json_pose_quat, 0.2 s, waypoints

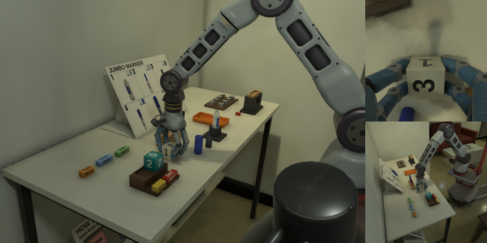R 836 -162 32, 1 0 -100, 75 -66 1, 39, tips 18 -28 146, 18 28 146, -18 28 146, -18 -28 146. Base. Camera 780 825 536, 2 -93 -37, -100 -4 5
{"arm": {"position": [0.836, -0.162, 0.032], "rotation": [0.001, 0.910, 0.414, 0.004], "gripper": 0.039, "thumb": [0.018, -0.028, 0.146], "index": [0.018, 0.028, 0.146], "middle": [-0.018, 0.028, 0.146], "ring": [-0.018, -0.028, 0.146]}, "base": [0.000, 0.000, 0.000]}

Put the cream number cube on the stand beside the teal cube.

{"arm": {"position": [0.837, -0.159, 0.065], "rotation": [0.013, 0.899, 0.437, 0.015], "gripper": 0.025, "thumb": [0.018, -0.017, 0.143], "index": [0.018, 0.011, 0.142], "middle": [-0.018, 0.011, 0.141], "ring": [-0.018, -0.010, 0.141]}}
